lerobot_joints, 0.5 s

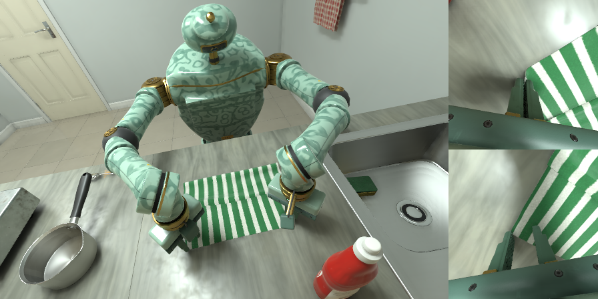R joints 116 17 -77 56 -141 128 128, 710 -150 823, 0 0 -100, -71 70 0, 30. L joints 117 14 -80 60 -138 125 -44, 696 112 813, 1 1 -100, -71 -70 -1, 3. Torso joints 82. Camera 929 -22 1312, -72 -1 -69, 13 98 -14
{"right_j1.pos": 116.3, "right_j2.pos": 17.0, "right_j3.pos": -77.5, "right_j4.pos": 56.4, "right_j5.pos": -140.9, "right_j6.pos": 127.5, "right_j7.pos": 128.4, "right_grip.pos": 27, "left_j1.pos": 116.5, "left_j2.pos": 14.2, "left_j3.pos": -80.4, "left_j4.pos": 59.7, "left_j5.pos": -137.8, "left_j6.pos": 124.8, "left_j7.pos": -43.7, "left_grip.pos": 2, "t1.pos": 82.5}

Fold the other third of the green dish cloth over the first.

{"right_j1.pos": 116.8, "right_j2.pos": 16.8, "right_j3.pos": -77.7, "right_j4.pos": 55.5, "right_j5.pos": -140.7, "right_j6.pos": 127.7, "right_j7.pos": 127.6, "right_grip.pos": 28, "left_j1.pos": 116.3, "left_j2.pos": 14.2, "left_j3.pos": -80.4, "left_j4.pos": 59.7, "left_j5.pos": -137.8, "left_j6.pos": 124.7, "left_j7.pos": -43.5, "left_grip.pos": 3, "t1.pos": 82.4}
